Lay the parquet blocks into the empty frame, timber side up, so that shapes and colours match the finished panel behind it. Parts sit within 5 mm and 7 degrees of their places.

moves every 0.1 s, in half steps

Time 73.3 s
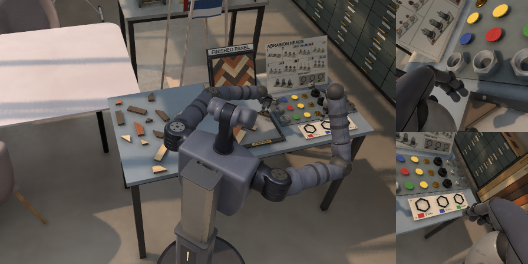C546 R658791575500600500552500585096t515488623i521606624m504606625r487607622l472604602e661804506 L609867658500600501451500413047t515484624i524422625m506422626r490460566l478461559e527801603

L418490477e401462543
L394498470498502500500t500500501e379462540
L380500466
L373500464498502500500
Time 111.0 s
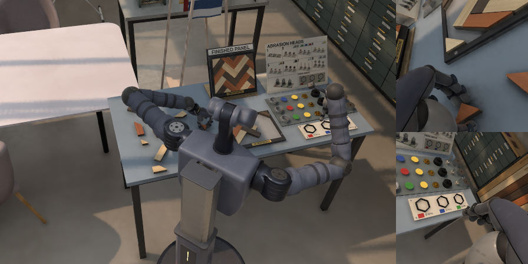C546 R658791575500600500552500585096t515488623i521606624m504606625r487607622l472604602e661804505 L525877630500600500413500451026t516474624i524434625m506433625r490460566l478461560e436795592

Lt499496500i500504500m500504500
Lt500496500i500504500m500504500
Lt500496500i500504500m500504500
Lt500496500i500504500m500504500
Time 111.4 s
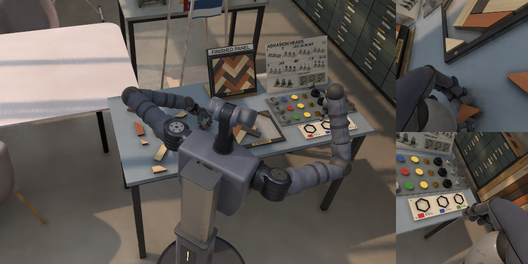C546 R658791575500600500552500585096t515488623i521606624m504606625r487607622l472604602e661804505 L525877630500600500413500451017t515470625i524438625m506437625r490460566l478461560e436795592

L500498500t500501500i500502500m500502500
L500492500t500495498l500500499
L502482500t501490497i499503499m500503498r500500497l501500498
L510468498500494500500t501486496i499504498m500504498l501500497
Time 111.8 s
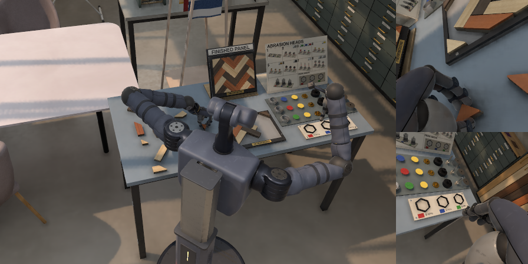C546 R658791575500600500552500585096t515488623i521606624m504606625r487607622l472604602e661804505 L525875630500600500413500451015t515469624i524439626m506438625r490460565l479461559e436795591

L522460496500486500500t501488497i499505498r500500497
L544460493500472500500i499506498m499506498r500500497l501500497
L568466491500462500500r500500497
L596476487500458500500l501499498
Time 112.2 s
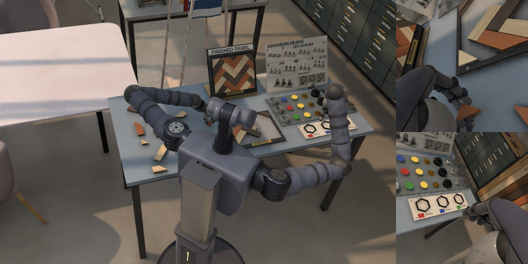C546 R658791575500600500552500585096t515488623i521606624m504606625r487607622l472604602e661804505 L534867628500600500423500436014t515467624i524439625m506439625r490460561l479461555e440794595

L616488484500456500500m500505498r500500497l500500498e615502570
L628496482500454500500
L630498482502454500500r500499497l500500498
L628498480500456500500
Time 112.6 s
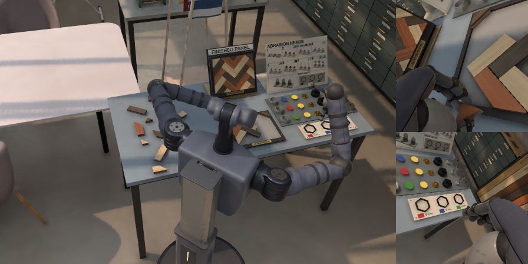C546 R658791575500600500552500585096t515488623i521606624m504606625r487607622l472604602e661804505 L560865625500600500448500414014t515467624i524439625m506439625r490460559l479461553e468796609

L628498480500456500500e664514524
L628500480500456500500r499499498l500499499e670512506
L628500480502456500500e668514488
L628500480502456500500e664516470
